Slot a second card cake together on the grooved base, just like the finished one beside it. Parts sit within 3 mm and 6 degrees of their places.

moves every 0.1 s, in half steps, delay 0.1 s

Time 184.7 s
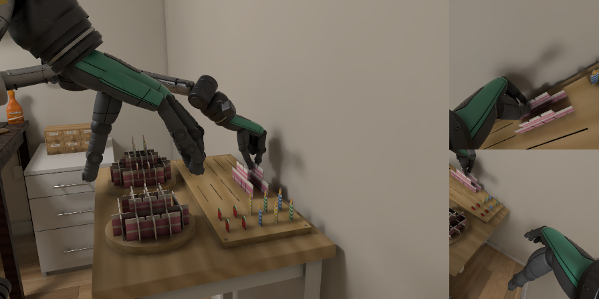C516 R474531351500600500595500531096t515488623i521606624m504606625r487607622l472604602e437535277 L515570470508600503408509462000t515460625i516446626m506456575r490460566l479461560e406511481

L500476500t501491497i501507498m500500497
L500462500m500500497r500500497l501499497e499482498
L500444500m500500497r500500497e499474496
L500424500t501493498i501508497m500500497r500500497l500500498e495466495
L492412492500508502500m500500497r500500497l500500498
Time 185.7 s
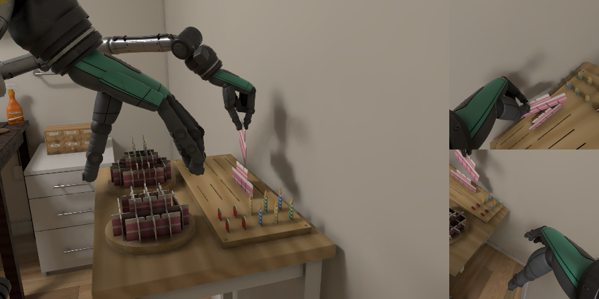C516 R474531351500600500595500531096t515488623i521606624m504606625r487607622l472604602e437534277 L506543460508600499401508488000t515459625i516446626m506456566r491459558l479460552e398501486

L434496433495554503500
L434498433495556503500
L436500433495556503500
L436500433495556503500
L436500431495554503500e487514511
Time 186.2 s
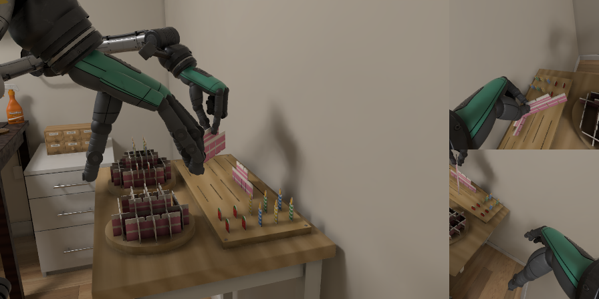C516 R474531351500600500595500531096t515488623i521606624m504606625r487607622l472604602e437534277 L488541443505600493407507536000t515459625i516446626m506455565r490458557l478459552e389503494

L436500431495554503500e494514507
L436500431495556503500e499516504
L436502433495556503500e504516501
L441504439495552503500
L445512444495544503500
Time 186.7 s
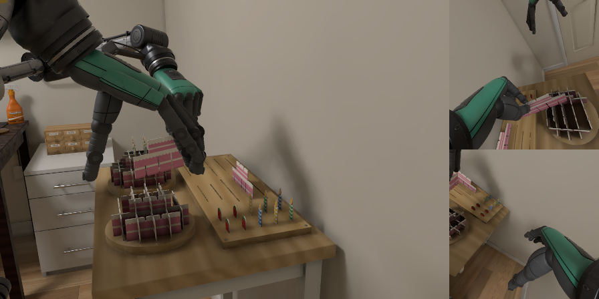C516 R474531351500600500595500531096t515488623i521606624m504606625r487607622l472604602e437534277 L472541425499599489435508576000t515459625i516446626m506455565r490458557l478459552e388507495

L459518457495534503500
L475526474498522501500
L489524487500510502500
hold
hold
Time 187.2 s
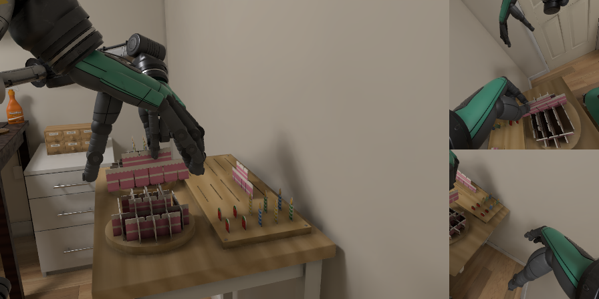C516 R474531351500600500595500531096t515488623i521606624m504606625r487607622l472604602e437534277 L464546417496599488453508588000t515459625i516446626m506455565r490458557l478459552e390511495

L500500500
hold
hold
L496510501498506501500
L491520502498508501500
L495526503498506501500
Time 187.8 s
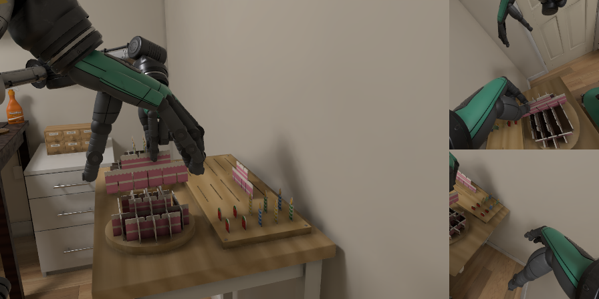C516 R474531351500600500595500531096t515488623i521606624m504606625r487607622l472604602e437534277 L463548417494599487455509589000t515459625i516446626m506455565r490457557l478459552e390512495

L498528501
L500530500
L500528500
L500516500
hold
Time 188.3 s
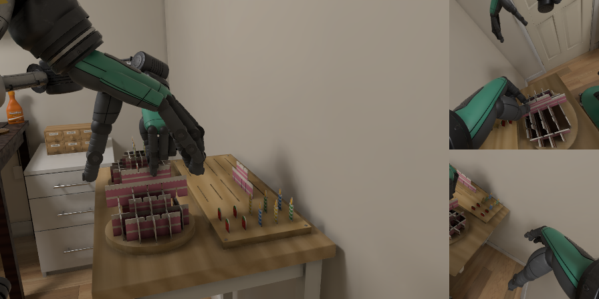C516 R474531351500600500595500531096t515488623i521606624m504606625r487607622l472604602e437534277 L463555418494599487457509590000t515459625i516446626m506455565r490457557l478459552e390516495

L498500500
Le500492500
hold
hold
L500502500502498499500
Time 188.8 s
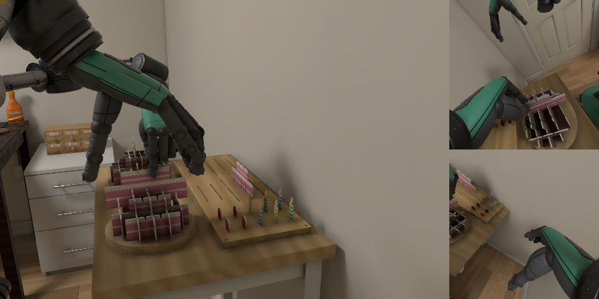C516 R474531351500600500595500531096t515488623i521606624m504606625r487607622l472604602e437534277 L463556418494599487457509590000t515459625i516446626m506455565r490457557l478459552e390516495

L498506501
L498512501
L500516500
L502518500
L500518500
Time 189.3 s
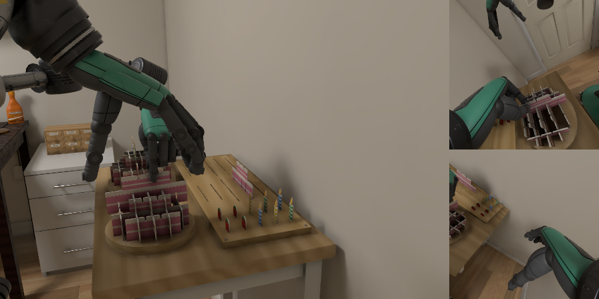C516 R474531351500600500595500531096t515488623i521606624m504606625r487607622l472604602e437534277 L463558418494599488456509589000t515459625i516446626m506455565r490457557l478459552e390516496

L500522500
L500524500
L500526500
L500524500
L500518500
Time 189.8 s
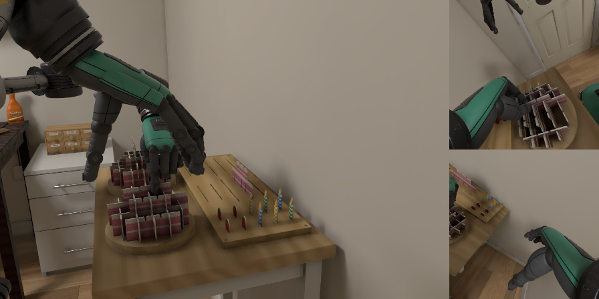C516 R474531351500600500595500531096t515488623i521606624m504606625r487607622l472604602e437534277 L463565418494599488456509589000t515459625i516446626m506455565r490458557l478459552e390519496

L500512500
L500506500
hold
Lt501494498
hold
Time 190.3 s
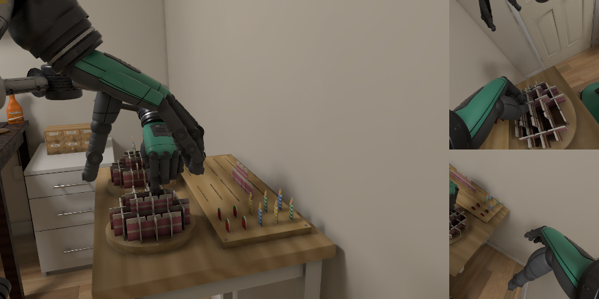C516 R474531351500600500595500531096t515488623i521606624m504606625r487607622l472604602e437534277 L463567418494599488456509589000t515456624i517449625m506455565r490457557l478459553e390520496

hold
hold
Li501506498
hold
hold
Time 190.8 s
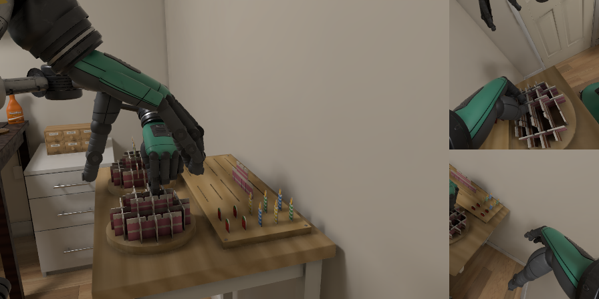C516 R474531351500600500595500531096t515488623i521606624m504606625r487607622l472604602e437534277 L463567418494599488456509589000t515457624i516448626m506455565r490457557l478459553e390520496

hold
hold
Lt501494498
Li501505498
Lt500497499i500503499
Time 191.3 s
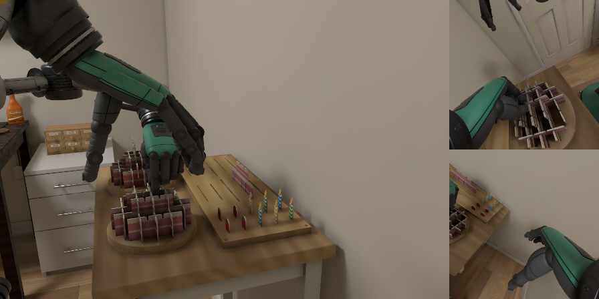C516 R474531351500600500595500531096t515488623i521606624m504606625r487607622l472604602e437534277 L463567418494599488456509589000t515457624i517448625m506455565r490457557l478459553e390520496

Lt500499500i500501500
Lt500501500i500501500
Li500500499
Lt500501499i500500499
Lt501502499i500498499
Lt501507499i500494499m500501503r500502503l500501502
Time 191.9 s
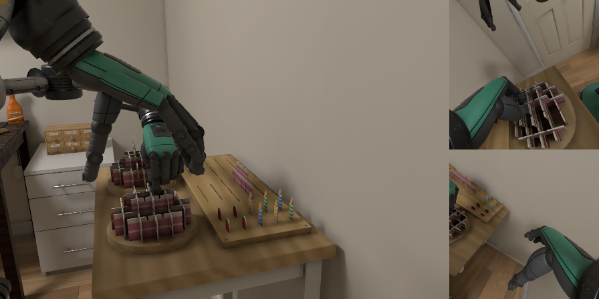C516 R474531351500600500595500531096t515488623i521606624m504606625r487607622l472604602e437534277 L463567418494599488456509589000t514460624i516445626m506455565r490457557l478459553e390520496

Lt501508500i499493499m500501504r500501504
Lt500505501i499495500m500500503r500500504l501502503
Li499499501m500502504r500500504l501501503
L498486500m500501504r500500503l501501503
L500468500m500500505
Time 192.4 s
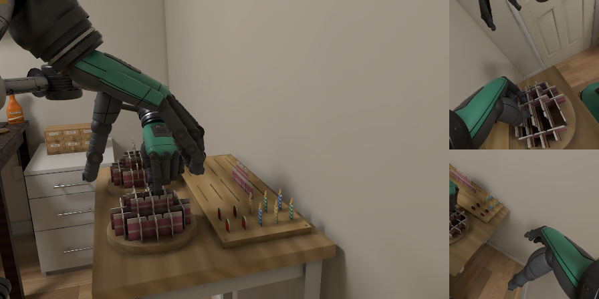C516 R474531351500600500595500531096t515488623i521606624m504606625r487607622l472604602e437534277 L463567418494599488456509589005t515467624i515439625m507456569r490458562l479461556e390520496

L508448510500492498500m500500502r500500502l500500502e496470501
L519438523502480499500m500499502
L533450541502466499500
L545476552502454500500r500501501l500500501
L554494560504446499500
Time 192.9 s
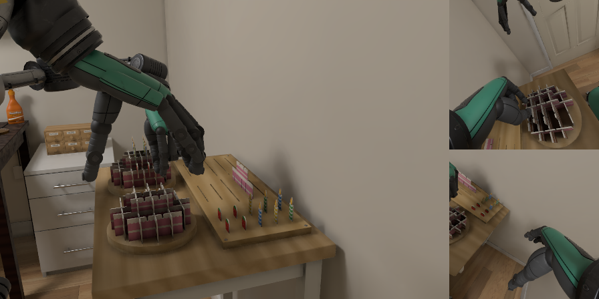C516 R474531351500600500595500531096t515488623i521606624m504606625r487607622l472604602e437534277 L467555422497599488444508583004t515467625i515440626m507456574r490459565l479461559e388514496

L555502562504444499500r500501501
L555502562505444497500e494478501
L555504562505444497500e499476498
L553502562505444497500
L555504562504444499500
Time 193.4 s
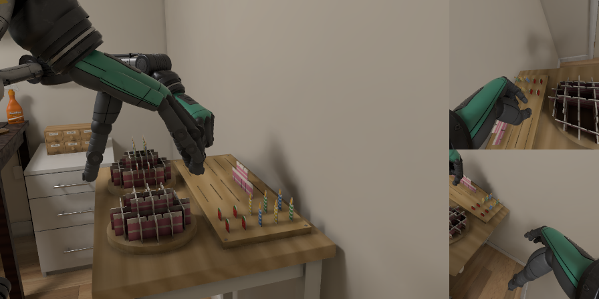C516 R474531351500600500595500531096t515488623i521606624m504606625r487607622l472604602e437534277 L482555439503600491411507546004t515467625i515440626m507456574r490460566l478461560e386509497

L555502562505444497500
L555502562505444497500
L555502562505444497500e532486477
L556504560506444499500e538484470
L554514558506446499500e543494467
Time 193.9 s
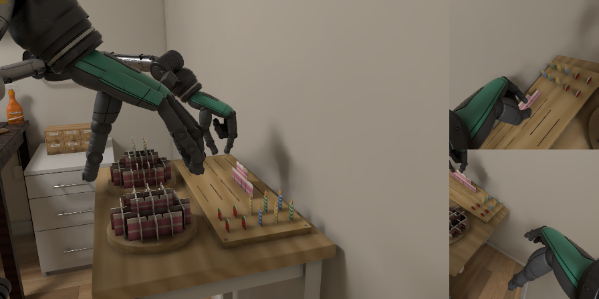C516 R474531351500600500595500531096t515488623i521606624m504606625r487607622l472604602e437534277 L496556456507600497400507497004t515467625i515440626m507456574r490460566l478461560e391506493

L551530553505450497500e543504467
L536550539505464497500e533512475
L516558520
L501554504502496500500
L498540500
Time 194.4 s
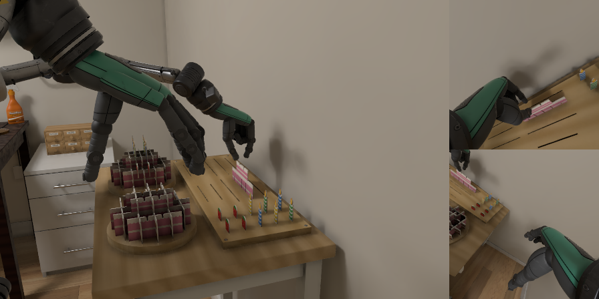C516 R475531351500600500595500531096t515488623i521606624m504606625r487607622l472604602e437534277 L507565468508600503408509463004t515467625i515440626m507456574r490460566l478461560e400507487

L499522498
hold
L498502500
hold
L500500500
hold
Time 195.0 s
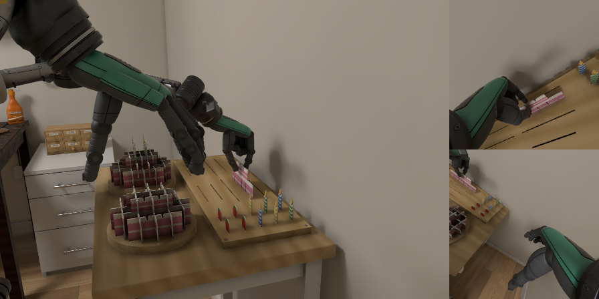C516 R474531351500600500595500531096t515488623i521606624m504606625r487607622l472604602e437534277 L507571468508600503408508462004t515467625i515440626m507456574r490460566l478461560e401510487

Lt500496500i500504500
Lt500495500i501505500
Lt500495500i501506500
Lt500495500i501506500
Lt500495500i501505500
L500492500t500499499i500503499
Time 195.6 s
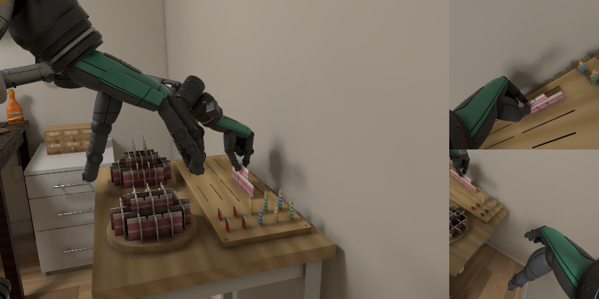C516 R474531351500600500595500531096t515488623i521606624m504606625r487607622l472604602e437534277 L507571467508600503408508462000t515461625i516446626m507456574r490460566l478461560e401510487

L500482500t501495498i501506498m500500498r500500499l501500499
L498470500t501493497i501508497m500500497r500500497l501500497
L497456497500502500500t501492497m500500497
L490436491500510500500m500500497r500500497l501500497
L478424480498520500500m500500497r500500497l501500497e474468514
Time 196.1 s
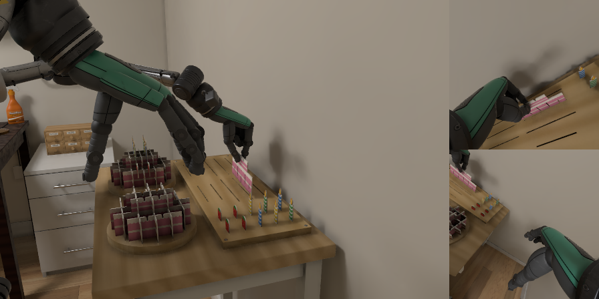C516 R474531351500600500595500531096t515488623i521606624m504606625r487607622l472604602e437534277 L506563467508600503407508464000t515460624i516448626m507456571r490460563l479461557e400508487

L461434464498534501500m500500497
L449452453498548501500m500500497r500500497l500500498
L445470448496554501500
L443480447495556503500m500500497r500499498l500499499
L443484445495556503500
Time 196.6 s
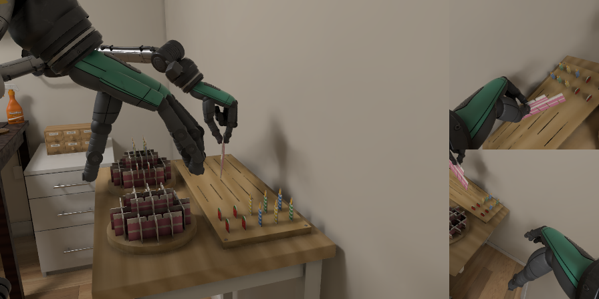C516 R474531351500600500595500531096t515488623i521606624m504606625r487607622l472604602e437534277 L495550456508600498400508500000t515460624i516448626m507456567r490460559l479461554e391504493

L445484446495554503500e471506518
L445486446495554503500r500499499l500499499
L443486445495556503500
L443488445495556503500
L445486446495556503500
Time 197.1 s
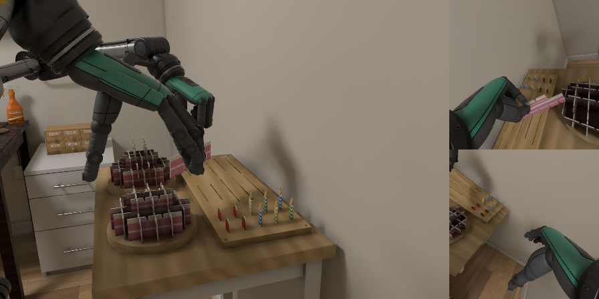C516 R474531351500600500595500531096t515488623i521606624m504606625r487607622l472604602e437534277 L480546441503600492412507548000t515460624i516448626m507456565r490459558l479459552e384506497

L445488446495556503500
L445488446495554503500e504506499
L446494448495552503500
L451502454495546503500
L467516467497532503500
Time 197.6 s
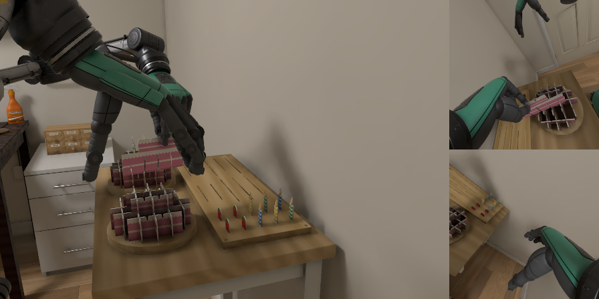C516 R474531351500600500595500531096t515488623i521606624m504606625r487607622l472604602e437534277 L466543428498599489444508583000t515460624i516448626m507456565r490459558l479459552e385509498

L482524481498518501500
L492518492
L499506498
hold
hold
L498504500499504498500
